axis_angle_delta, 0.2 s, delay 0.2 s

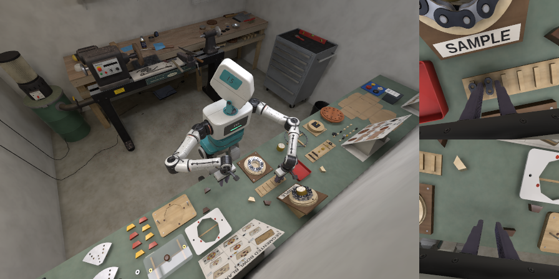R 388 -267 1010, 0 0 -100, 1 -100 0, 30. L 542 116 889, 0 0 -100, -7 -100 0, 29. Base. Camera 757 -598 2095, -52 32 -79, 54 84 -1

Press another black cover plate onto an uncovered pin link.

left position: 0.0 0.0 0.2; gripper: 0.0
base: 0.0 0.0 0.0
